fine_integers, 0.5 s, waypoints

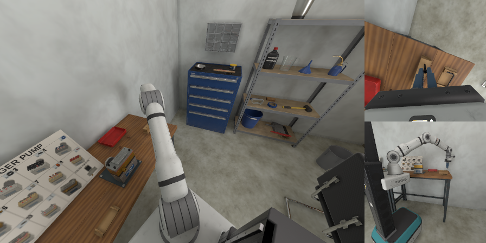R 666 -365 899, 0 0 -100, -70 -71 0, 9. Base. Head -51 40. Camera -22 84 1496, 48 -59 -65, -77 -63 0
66559,-36531,89922,-29027,11958,1,858,0,0,0,-8860,7006

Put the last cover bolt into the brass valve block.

65383,-34060,96808,-29177,11578,17,0,-7,6,-1,-8861,7006
